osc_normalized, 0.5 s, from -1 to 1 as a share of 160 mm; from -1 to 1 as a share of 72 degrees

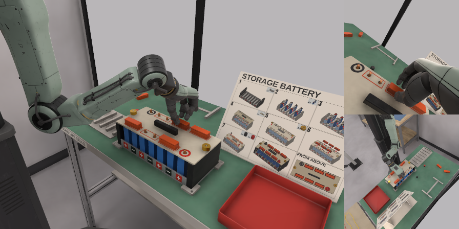R 388 -259 1001, 14 -1 -99, 99 -8 14, 19, tips 20 36 149, 31 74 150, 8 74 150, -13 48 78. Base. Camera -206 -645 1414, 71 51 -49, 59 -81 2

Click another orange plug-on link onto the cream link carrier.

[-0.001, 0.002, 0.160, 0.000, 0.000, 0.000, 0.48, 0.000, -0.031, 0.000, 0.000, 0.037, 0.000, 0.000, 0.037, 0.000, 0.000, 0.000, 0.000, 0.000, 0.000, 0.000]
